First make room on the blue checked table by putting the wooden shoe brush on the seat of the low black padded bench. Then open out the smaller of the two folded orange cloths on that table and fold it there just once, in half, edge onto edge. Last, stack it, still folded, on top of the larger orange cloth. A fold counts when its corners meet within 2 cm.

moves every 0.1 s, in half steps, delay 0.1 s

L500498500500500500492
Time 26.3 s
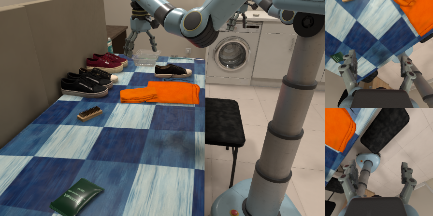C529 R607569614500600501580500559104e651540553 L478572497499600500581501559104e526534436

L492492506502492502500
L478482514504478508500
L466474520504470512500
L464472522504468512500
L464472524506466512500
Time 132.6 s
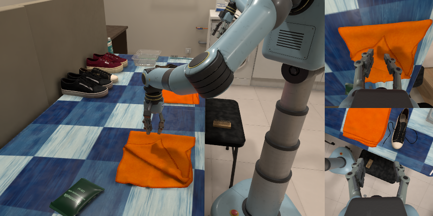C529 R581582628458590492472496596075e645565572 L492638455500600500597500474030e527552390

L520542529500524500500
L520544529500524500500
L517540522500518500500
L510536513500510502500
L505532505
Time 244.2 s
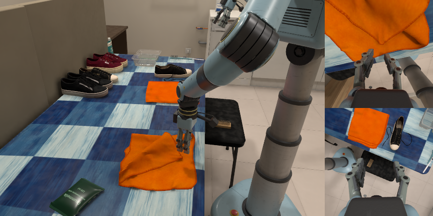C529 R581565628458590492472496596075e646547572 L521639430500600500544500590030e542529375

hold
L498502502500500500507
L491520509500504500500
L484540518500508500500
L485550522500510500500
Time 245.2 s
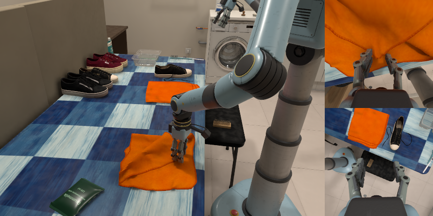C529 R581565628458590492473496596075e646547572 L517654435501600500550500587037e555549383

hold
hold
L500500500500500500490
L500502500500500500490
L500502500500500500490
L500500500500500500490
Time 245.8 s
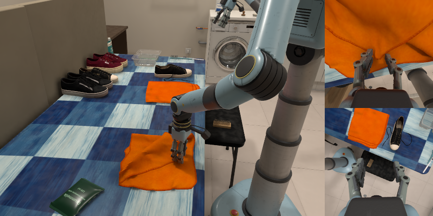C529 R581565628458590492472496596075e646547572 L517655435500600500550500587030e555550383

L500500500500500500490
L500500498500500500490
L500500498500500500492
L502500500500500500494
hold
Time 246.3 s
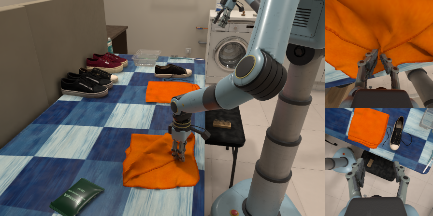C529 R581565628458590492472496596075e646547572 L517655435500600500550500587008e555550383

L500498500
hold
hold
L502500500500500500490
hold
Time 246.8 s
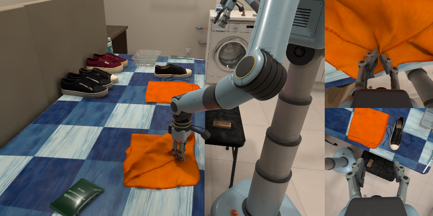C529 R581565628458590492472496596075e646547572 L517655435500600500550500587004e555550383

hold
hold
L497486496
L493472495500502500500
L493464495
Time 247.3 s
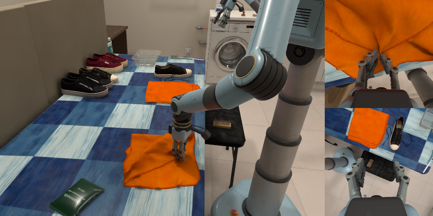C529 R581565628458590492472496596075e646547572 L517654435500600500550500587004e555549383

L493468495500502500500
L495480497
L500492498
hold
hold
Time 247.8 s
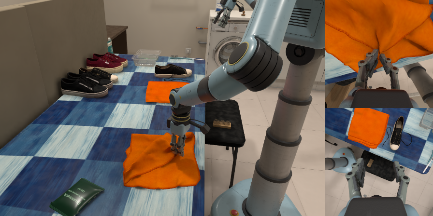C529 R581565628458590492472496596075e646547572 L516647434500600500551500586004e549542379

hold
hold
L498500500
hold
hold
L500498500
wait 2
L496484484498504500500
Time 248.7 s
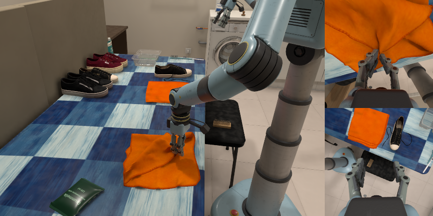C529 R581565628458590492472496596075e646547572 L516647434500600500551500586004e549542379

L491468469498508500500
L492458461500510500500
L494460458500510500500
L501468453498512498500
L509478450493514495500
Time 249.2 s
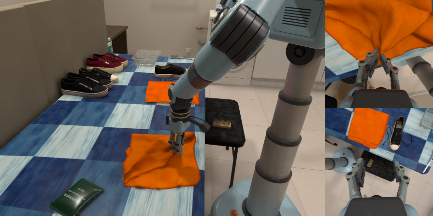C529 R581565628458590492472496596075e646547572 L514639425500600499557501582004e537526376

L519494447491514493500
L525508448489514494500
L530522453493514497500
L528530460502516500500
L528534468507514503500
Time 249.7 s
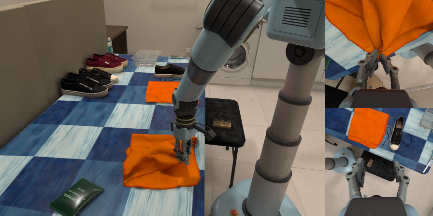C529 R581565628458590492472496596075e646547572 L520640412503600493567503574004e533517375

L525534476509512505500
L516522488507508503500
hold
hold
hold
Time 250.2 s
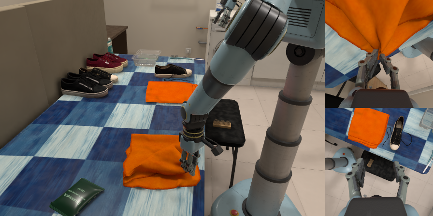C529 R581565628458590492472496596075e646547572 L524646408501600498573501569004e543522371

L500500500
L500500498
L500502488
L499506478502500502500
L501510476
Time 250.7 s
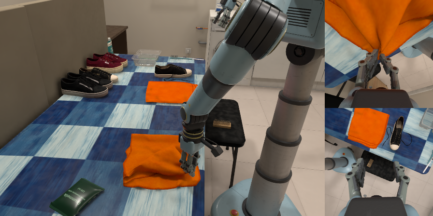C529 R581565628458590492472496596075e646547572 L524646407501600498573500569004e543522371

L505514477502500502500
L508518483
L508518489
L507510493
hold
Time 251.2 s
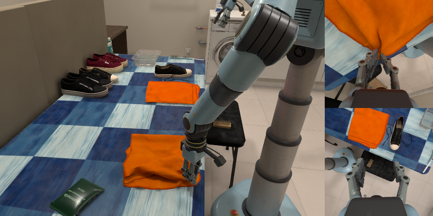C529 R581565628458590492472496596075e646547572 L525651402500600500573500569004e548524369

hold
hold
L504504499
L510510499
L512514498
L512512496
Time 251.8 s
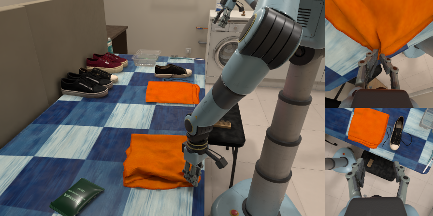C529 R581565628458590492472496596075e646547572 L527652401500600500573500569004e550526369

L508508497
hold
hold
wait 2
L500498500500500500528
hold
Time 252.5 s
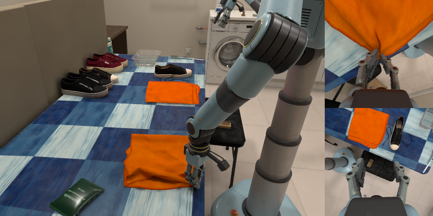C529 R581565628458590492472496596075e646547572 L528654401500600500573500569004e553528369

hold
hold
hold
hold
hold
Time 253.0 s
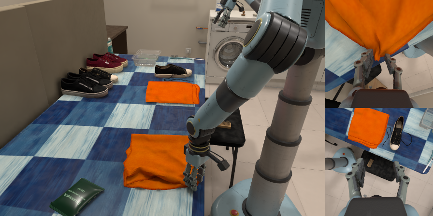C529 R581565628458590492472496596075e646547572 L528653401500600500573500569032e553528369

hold
L502494500498500498500
L502474498489502494500
L499456496480502491500
L493448497476504489500
L486452498478508489500
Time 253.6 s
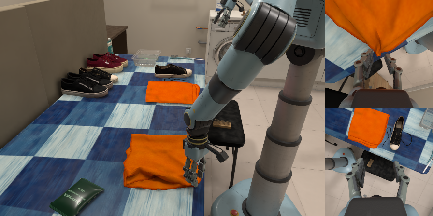C529 R581565628458590492473496596075e646547572 L528647401504599490573503568032e547524370

L475466497488520490500
L465478499497530492500
L458486500501534496500
L456488502503534495500
L456488502503534495500
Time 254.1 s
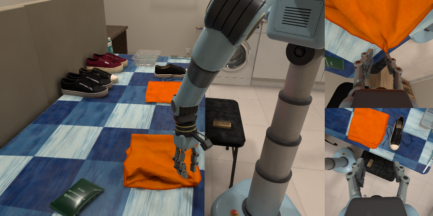C529 R581565628458590492472496596075e646547572 L520640400507598482585503552032e533516375

L456488500503534495500
L456490500503534495500
L454490501503534495500
L454490503504534497500
L456488502504534497500
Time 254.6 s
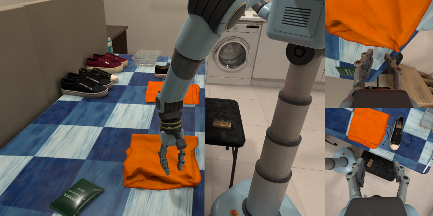C529 R581565628458590492473496596075e646547572 L507637401506598483598497520032e526511380

L456488502502532498500
L462490499502528498500
L478496501502516498500
L494498499
hold
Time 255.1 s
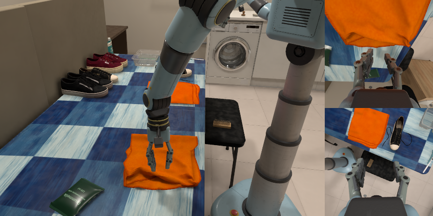C529 R581565628458590492472496596075e646547572 L498636401505599484600495498032e522509383

hold
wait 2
L502500500
L504500499
L502500500
hold
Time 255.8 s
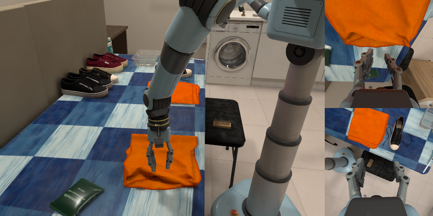C529 R581565628458590492472496596075e646547572 L499635401505599484600495498032e522509383

hold
L518504499500486500500
L536510501498472500500
L544512500498466502500
L542512500498464502500
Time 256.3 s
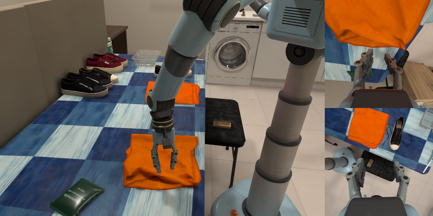C529 R581565628458590492472496596075e646547572 L503637401507598484599495511032e524510381

L542512500500464500500
L543512502500464500500
L545510502498466502500
L544510500498466502500
L544512500498464500500
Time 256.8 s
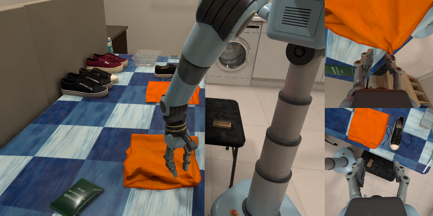C529 R581565628458590492472496596075e646547572 L513640402510598485592497539032e530514377

L544512500500464500500
L542512500500466500500
L540510500498468500500
L525506503498480500500
L510502501500492500500
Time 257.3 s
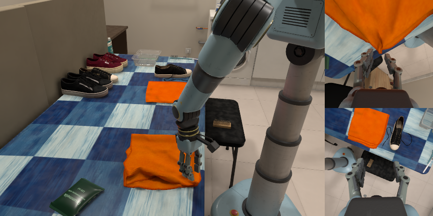C529 R581565628458590492472496596075e646547572 L526643402513598488574498568032e537518373

hold
hold
L504512501507500509500
L511524505515500518500
L513530504515500518500
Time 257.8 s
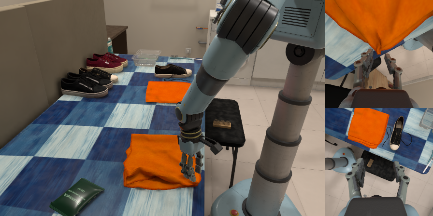C529 R581565628458590492473496596075e646547572 L526644402511599490573499569032e539519372

L508530503512502514500
L505532503507500509500
L502528502505500505500
L500518502
hold
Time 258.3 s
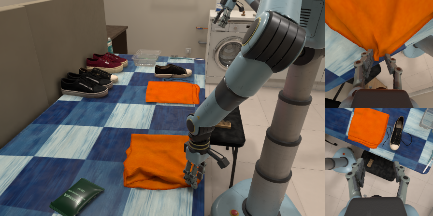C529 R581565628458590492473496596075e646547572 L528653403500600500573500568032e552528369

hold
hold
hold
L500498500500500500468
hold
hold
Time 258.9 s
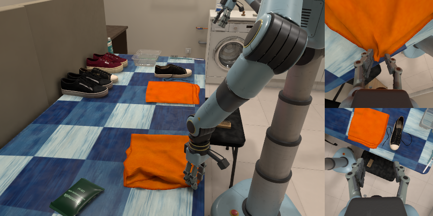C529 R581565628458590492472496596075e646547572 L528653403500600500573500568028e553528369

hold
hold
hold
hold
hold
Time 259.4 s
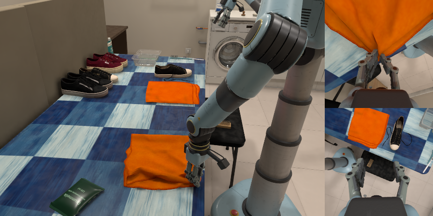C529 R581565628458590492472496596075e646547572 L528653403500600500573500568004e553528369

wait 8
L500500498
hold
hold
L500498500
hold
L500496500498500500500
L500484500493500497500
L500472500487500494500
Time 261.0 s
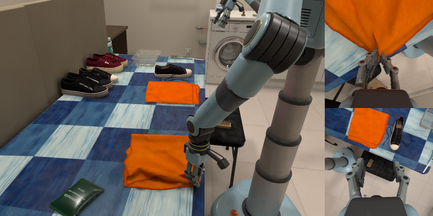C529 R581565628458590492472496596075e646547572 L528653402500600499573500568004e552528369

L498464500483500492500
L498462500483500492500
L500462498483500492500
L500466498485500494500
L500478500491500495500
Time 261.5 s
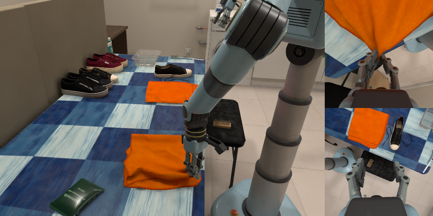C529 R581565628458590492472496596075e646547572 L527644402506599486573506568004e542521371

hold
hold
hold
hold
L501490496492500499500
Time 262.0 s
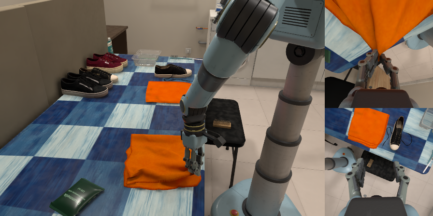C529 R581565628458590492472496596075e646547572 L527641402508598482573507568004e539519372

L501480492486500498500
L501474490484500498500
L503476490486500498500
L501484494
L500494498496500499500
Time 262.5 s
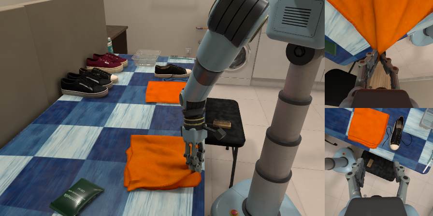C529 R581565628458590492473496596075e646547572 L528636401509595471573513567004e535516374

hold
L502500500
hold
hold
L493510509508500503500
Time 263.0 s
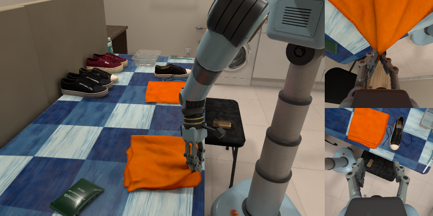C529 R581565628458590492472496596075e646547572 L528636400510595470573513567004e534516374

L486518516517500504500
L482522519521500505500
L484520518519500505500
L492512511513500504500
L499504504
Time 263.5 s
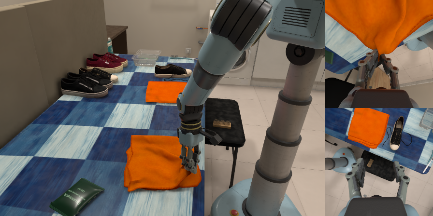C529 R581565628458590492472496596075e646547572 L524641404507598484573506568004e536518373

L500500500
hold
hold
L503512495506500501500
L507524491513500504500
L508530489517500508500
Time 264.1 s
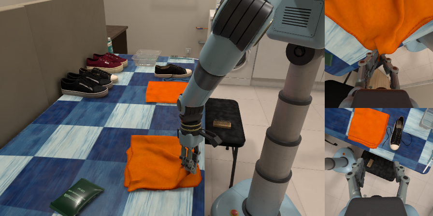C529 R581565628458590492473496596075e646547572 L524642404506599486573505568004e538518373

L508528489515500508500
L509528491513500506500
L509530491509500505500
L509530493505500503500
L509528495
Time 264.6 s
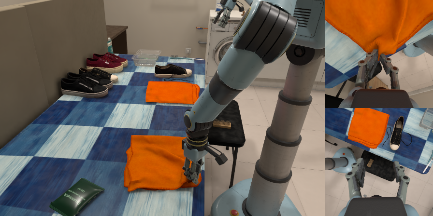C529 R581565628458590492472496596075e646547572 L526650402501600499573500568004e548524369

L506518497
hold
hold
hold
L502500500502500500530
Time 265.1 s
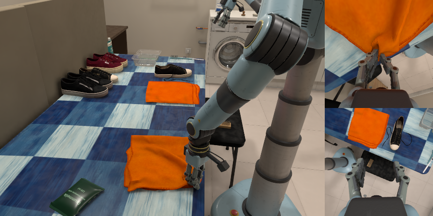C529 R581565628458590492472496596075e646547572 L528654401500600499573501568004e553529369

hold
L500500500500500500500
hold
hold
hold
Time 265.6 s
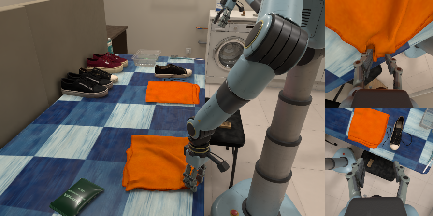C529 R581565628458590492472496596075e646547572 L528654401500600500573500568034e553529369

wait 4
L500490500
L500476500
L498468500495502497500
L494466499491504493500
L490468499486506490500
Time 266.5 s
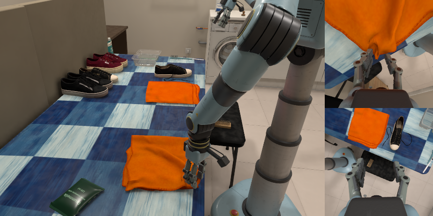C529 R581565628458590492473496596075e646547572 L527649401501600498574501568034e549524369

L488470500484506486500
L490478501486506488500
L494488501493504493500
hold
hold
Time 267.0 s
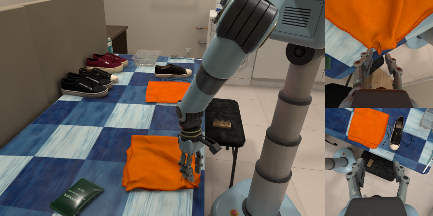C529 R581565628458590492472496596075e646547572 L525644401509599487577501564034e539519372

hold
hold
L477498497502512502500
L455494494504526501500
L443492494506532501500
L441492494507534503500
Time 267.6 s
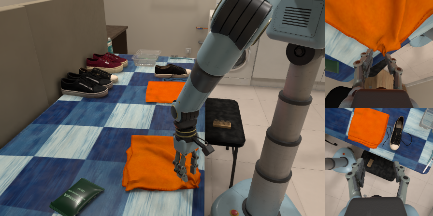C529 R581565628458590492473496596075e646547572 L519643400507599488584500555034e536518373

L440492492508534503500
L440492492508534503500
L439494495507534503500
L439496495506534501500
L441498494506536501500
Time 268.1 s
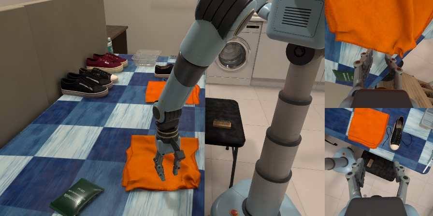C529 R581565628458590492472496596075e646547572 L503641399503600493596499526034e529514377

L441498494504536501500
L443500494504536501500
L441502494504536501500
L441504494502536502500
L441504494502534502500
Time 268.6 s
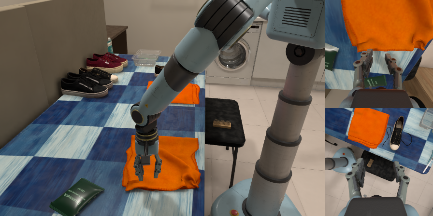C529 R581565628458590492472496596075e646547572 L489641397502600497600498497034e530519379

L441504494502534502500
L441506494502536502500
L443506496502536502500
L449504497502530502500
L467502499502518502500
